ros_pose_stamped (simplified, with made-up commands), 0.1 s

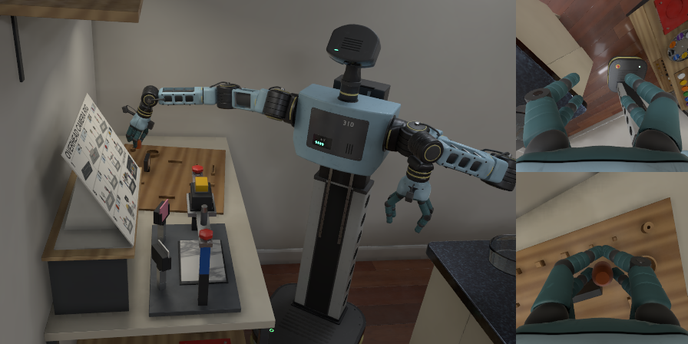R 129 -836 113, 8 -34 -94, -98 -20 -1, 0, tips 18 -4 129, 19 5 131, -19 20 130, -19 -19 131. L 361 299 280, 0 0 -100, 0 -100 0, 60, tips 19 38 131, 19 -38 131, -19 -37 131, -19 38 131. Base. Camera 1579 399 978, -81 -37 -46, -45 89 9
right_pose: {position: {x: 0.1294, y: -0.8355, z: 0.1133}, orientation: {x: 0.764, y: -0.621, z: 0.137, w: 0.108}}
right_gripper: {position: 0.0000}
right_thumb: {thumb_x: 0.0184, thumb_y: -0.0039, thumb_z: 0.1295}
right_index: {index_x: 0.0186, index_y: 0.0050, index_z: 0.1308}
right_middle: {middle_x: -0.0186, middle_y: 0.0199, middle_z: 0.1304}
right_ring: {ring_x: -0.0186, ring_y: -0.0188, ring_z: 0.1306}
left_pose: {position: {x: 0.3608, y: 0.2995, z: 0.2801}, orientation: {x: 1.000, y: 0.000, z: -0.001, w: 0.000}}
left_gripper: {position: 0.0602}
left_thumb: {thumb_x: 0.0186, thumb_y: 0.0384, thumb_z: 0.1308}
left_index: {index_x: 0.0186, index_y: -0.0380, index_z: 0.1310}
left_middle: {middle_x: -0.0186, middle_y: -0.0374, middle_z: 0.1312}
left_ring: {ring_x: -0.0186, ring_y: 0.0376, ring_z: 0.1310}
base: {forward: 0.0000, left: 0.0000, turn_left: 0.000}

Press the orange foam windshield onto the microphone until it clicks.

right_pose: {position: {x: 0.1315, y: -0.8333, z: 0.1301}, orientation: {x: 0.764, y: -0.621, z: 0.136, w: 0.108}}
right_thumb: {thumb_x: 0.0185, thumb_y: 0.0235, thumb_z: 0.1096}
right_index: {index_x: 0.0186, index_y: -0.0355, index_z: 0.0944}
right_middle: {middle_x: -0.0186, middle_y: -0.0228, middle_z: 0.1018}
right_ring: {ring_x: -0.0186, ring_y: 0.0240, ring_z: 0.1013}
left_pose: {position: {x: 0.3608, y: 0.2991, z: 0.2803}, orientation: {x: 1.000, y: 0.000, z: 0.000, w: 0.001}}
left_gripper: {position: 0.0603}
left_thumb: {thumb_x: 0.0186, thumb_y: 0.0387, thumb_z: 0.1308}
left_index: {index_x: 0.0186, index_y: -0.0373, index_z: 0.1305}
left_middle: {middle_x: -0.0186, middle_y: -0.0377, middle_z: 0.1312}
left_ring: {ring_x: -0.0186, ring_y: 0.0380, ring_z: 0.1310}
base: {forward: 0.0000, left: -0.0001, turn_left: 0.000}
